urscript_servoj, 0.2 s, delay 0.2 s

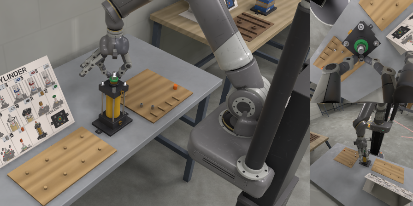R joints -13 32 -16 98 -5 60 -65, 621 1 219, -1 0 -100, 75 66 -1, 17, tips 0 -21 176, 30 121 160, 0 18 178, -30 122 159. Torso joints 830. Base. Camera -254 967 1101, 44 -65 -62, -78 -62 10
servoj([-0.2187, 0.5626, -0.2803, 1.7191, -0.0930, 1.0420, -1.1401])
rq_move(227)
set_thumb([0.000, -0.021, 0.176])
set_index([0.030, 0.121, 0.160])
set_middle([0.000, 0.018, 0.178])
set_ring([-0.030, 0.122, 0.159])
set_torso([0.830])
set_base([0.000, 0.000, 0.0000])

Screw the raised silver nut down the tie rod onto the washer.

servoj([-0.0666, 0.5435, -0.0784, 1.7264, -0.2288, 1.0209, -1.8274])
rq_move(242)
set_thumb([0.000, -0.017, 0.176])
set_index([0.030, 0.125, 0.157])
set_middle([0.000, 0.014, 0.178])
set_ring([-0.030, 0.124, 0.157])
set_base([0.000, 0.000, 0.0001])
